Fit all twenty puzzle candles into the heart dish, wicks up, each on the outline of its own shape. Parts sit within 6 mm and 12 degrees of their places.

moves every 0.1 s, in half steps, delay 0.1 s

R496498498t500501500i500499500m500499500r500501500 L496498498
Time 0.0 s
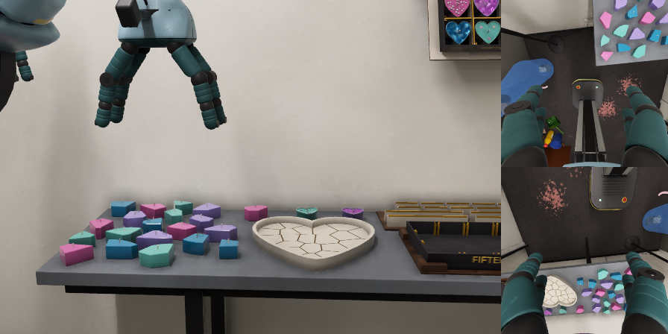C512 R471520413501600500402501519112t519434631i519566631m481566631r481434631e495456340 L396509457500600500598500481112t519566631i519434631m481434631r481566631e330477423

Rt500512500i500488500m500488500r500512500 L486496490502500499500
L472492477504500500500e463484493
Rt500511499i500489499m500489499r500511499 L450486461506500499500e434478489
R498498497t500511499i500490499m500490499r500510499 L426480445508500497500e410478483
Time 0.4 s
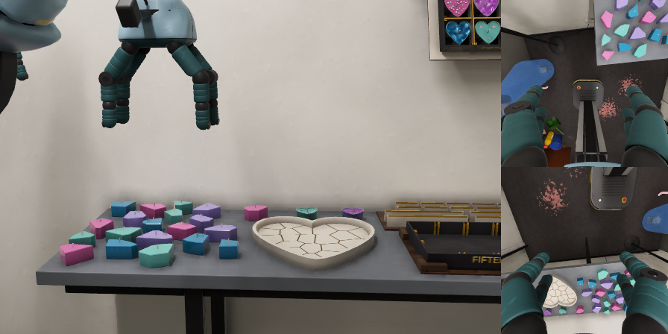C512 R471520413501600499402501519094t519445631i519556632m481556632r481444632e495456340 L394509456500600501598500481112t519566631i519434631m481434631r481566631e328476423

Rt500512500i500489500m500489500r500511500 L411478433508500497500
Rt500513500i500488500m500488500r500512500 L405478427508500497500
Rt500513500i500488500m500488500r500512500 L406478424509500499500
Rt500505500i500488500m500488500r500512500 L407476426509500499500
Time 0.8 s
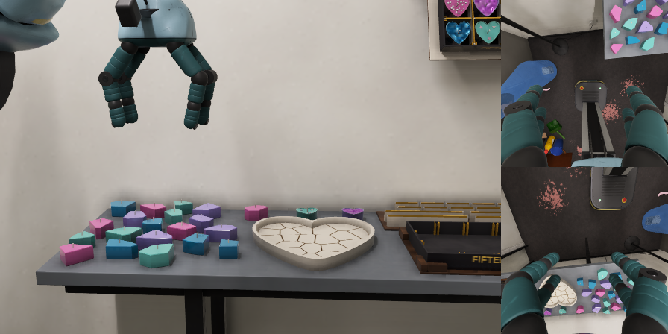C512 R471520413500600499402501519067t519460631i519543631m481543631r481457631e495456340 L380505445502600507598500481112t519566631i519434631m481434631r481566631e310473419

Rt500505500i500495500m500495500r500505500 L407474426509500499500
Ri500495500m500495500r500505500 L409474425509500499500
Rt500505499i500495499m500495499r500505499 L409476425509500499500
Rt500510499i500485498m500485498r500515498 L410476427509500499500
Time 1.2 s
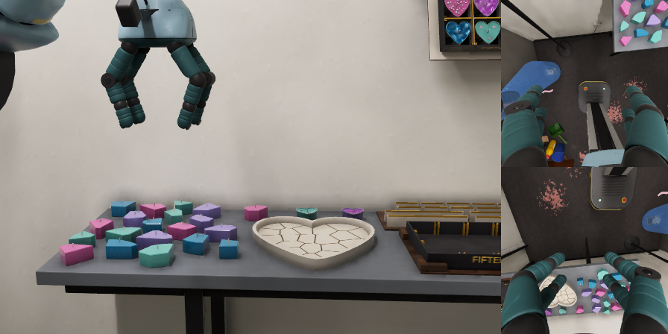C512 R471520413500600499402501519052t519466631i519535631m481535631r481465631e495456340 L365501433503599514598500481112t519566631i519434631m481434631r481566631e294474412

Rt500504500i500494500m500494500r500506500 L417480434507500500500
Rt500497501i500503501m500503501r500497501 L431482446506500501500
Ri500507501m500507501r500493501 L451488462
hold
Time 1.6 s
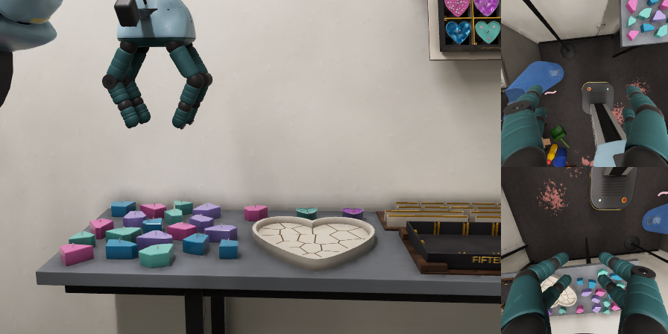C512 R471520413501600499402501519041t519471631i519528631m481528631r481472631e495456340 L353498423504598519598500480112t519566631i519434631m481434631r481566631e281477403

L489496490
hold
L499498498500500500500
hold
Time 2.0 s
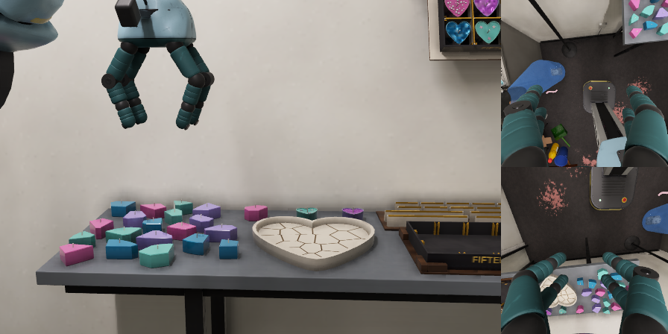C512 R471520413501600499402501519050t519467631i519533631m481533631r481467631e495456340 L349497421503598519598501481112t519566631i519434631m481434631r481566631e279478401

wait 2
R498498497 L500498496
Le499494494
hold
L498498497
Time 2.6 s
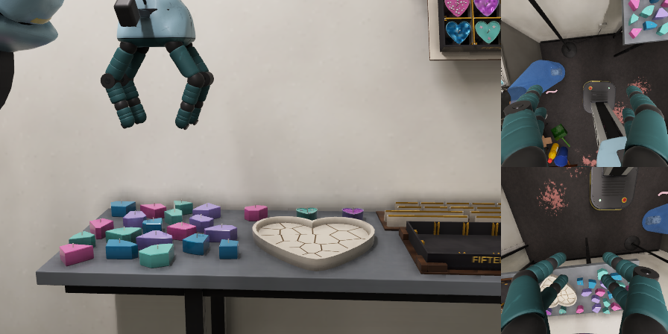C512 R470520413501600499402501519050t519467631i519533631m481533631r481467631e495456340 L349497420503598519598500480112t519566631i519434631m481434631r481566631e279477401

hold
hold
hold
B501500500
B508497500
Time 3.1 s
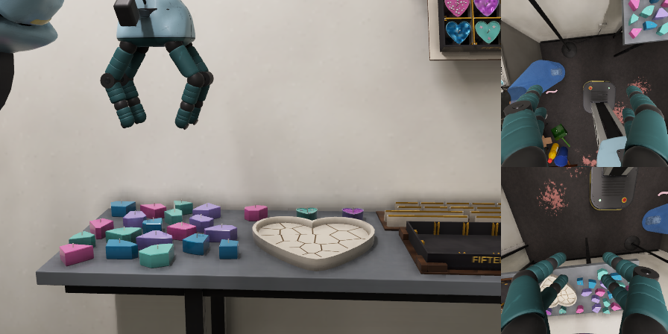C512 R470520413501600499402501519050t519467631i519533631m481533631r481467631e495456340 L349497420503598519598500480112t519566631i519434631m481434631r481566631e279477400

B520492500
B533488500
B543485500
B548483500
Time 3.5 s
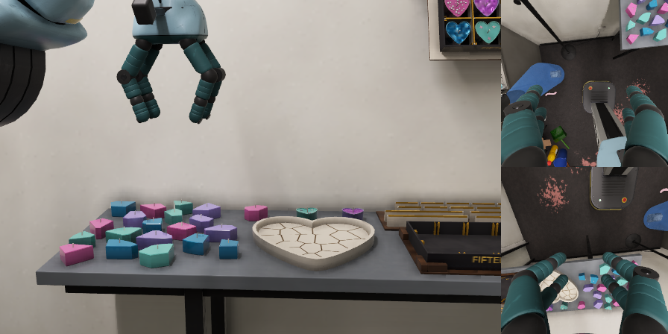C512 R475519421501600500402501519050t519467631i519533631m481533631r481467631e499456348 L354497428504598520598500480112t519566631i519434631m481434631r481566631e283477407

B548482500
B543484500
B535487500
B524491500
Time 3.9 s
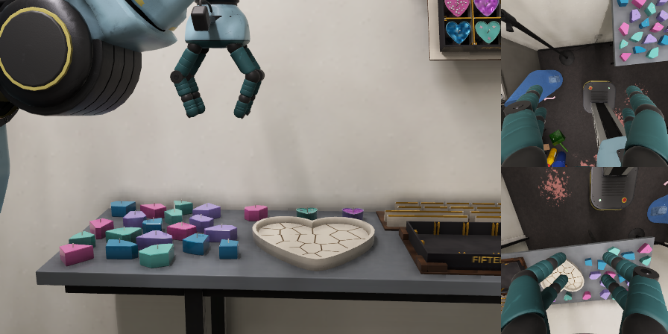C512 R487521441500600499402501519050t519467631i519533631m481533631r481467631e510456366 L366497449503598519598501481112t519566631i519434631m481434631r481566631e294477426

B511496500
hold
hold
hold
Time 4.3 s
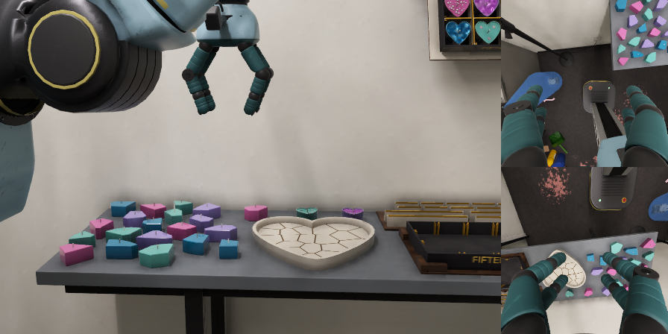C512 R489520444501600500402501519050t519467631i519533631m481533631r481467631e514456371 L368497452503598519598501481112t519566631i519434631m481434631r481566631e297477432

hold
hold
hold
hold
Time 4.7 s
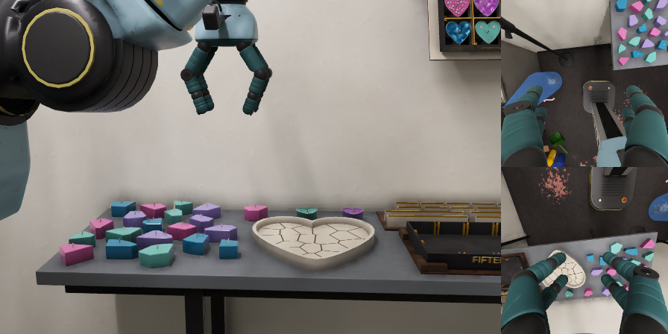C512 R489520445501600499402501519050t519467631i519533631m481533631r481467631e514456372 L368497452503598519598500480112t519566631i519434631m481434631r481566631e298477432

hold
hold
hold
hold
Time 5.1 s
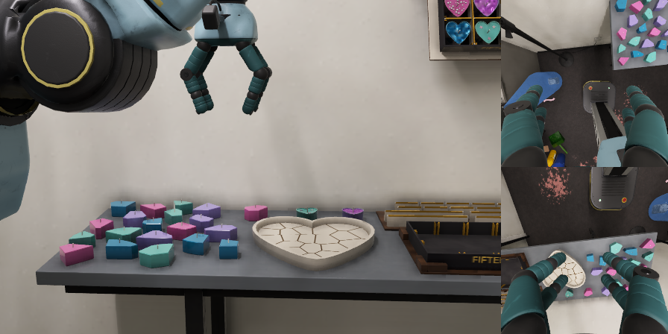C512 R489520444501600500402501519050t519467631i519533631m481533631r481467631e514456372 L368497452503598519598500481112t519566631i519434631m481434631r481566631e298477432

hold
R505498497501500502500
R513498494506500506500
R526498493509498511500e520522471
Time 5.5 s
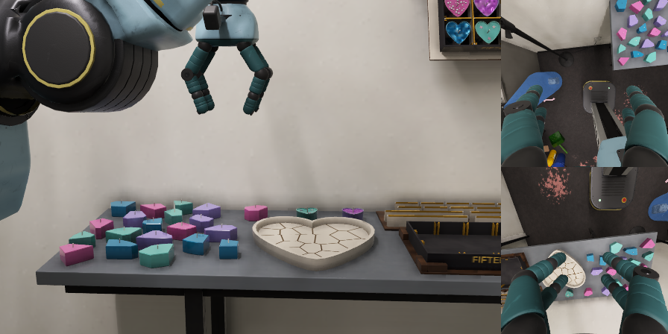C512 R490520444500600500402500519050t519467631i519533631m481533631r481467631e514456372 L368497452503598519598500481112t519566631i519434631m481434631r481566631e298477432

R535500492514496515500e526534458
R542502493519492519500e532548449
R542510493523488526500e541570444
R536520497526482531500e546590448
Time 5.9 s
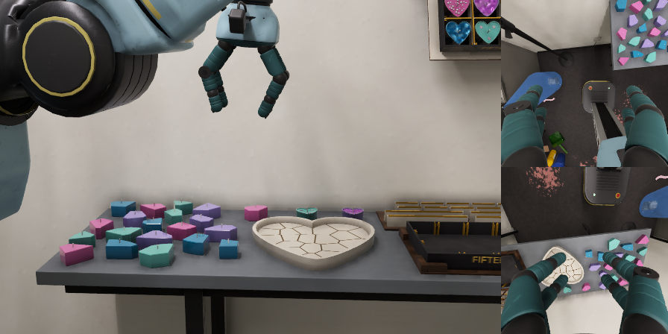C512 R495520444490599508402489515050t519467631i519533631m481533631r481467631e518462365 L368497452504598519598500480112t519566631i519434631m481434631r481566631e298477432

R519532505531474535500e547610459
R500544519535462534500e547628478
R472556534541450531500e544646506
R438564552545434526500e537650541
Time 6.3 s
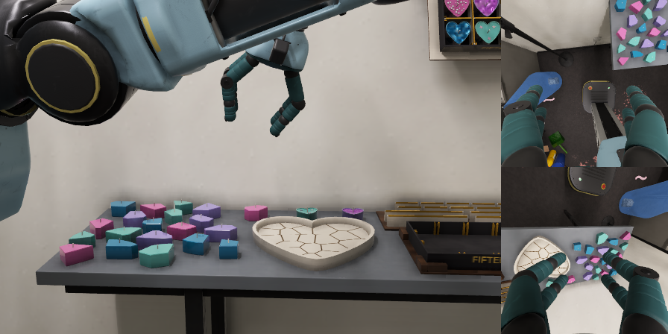C512 R498526446467592523406467495050t519467631i519533631m481533631r481467631e527480357 L368497452504598519598500480112t519566631i519434631m481434631r481566631e298477432

R402570570547420518500e523652580 Le500500500
R369572581549408507500e508638615
R343572588554396492500e487616649
R325574585555386475500e468584668
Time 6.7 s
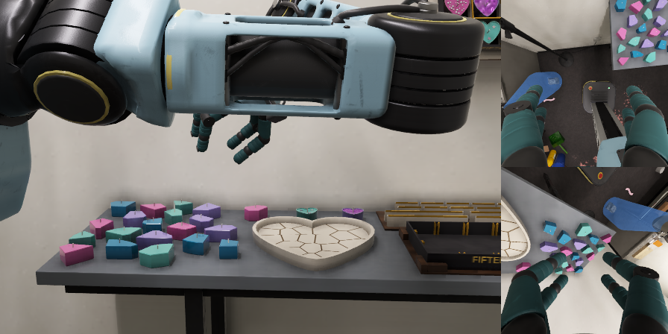C512 R481537458446580525424466444050t519467631i519533631m481533631r481467631e531506368 L368497452503598519598500480112t519566631i519434631m481434631r481566631e298477432

R318576578557380460500e446552679
R318574568559378447500e429522678
R330570556560376437500e414494669
R348564547561378427500e403470654
